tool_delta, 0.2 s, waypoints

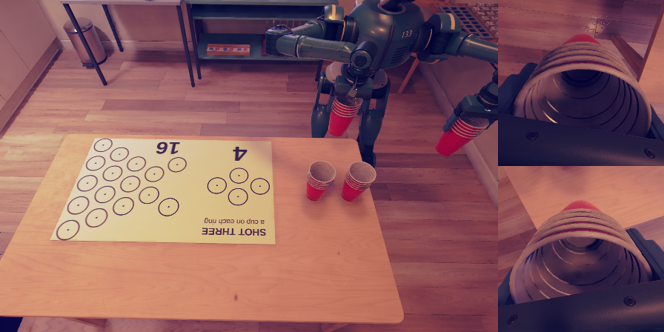R 335 677 731, 0 100 0, -99 0 13, 94. L 709 678 641, 0 100 0, -99 0 13, 91. Base. Camera 975, 1 81 58, 100 -1 0

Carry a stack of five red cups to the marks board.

R500500500500500500497 L500500500500500500498 B500496508
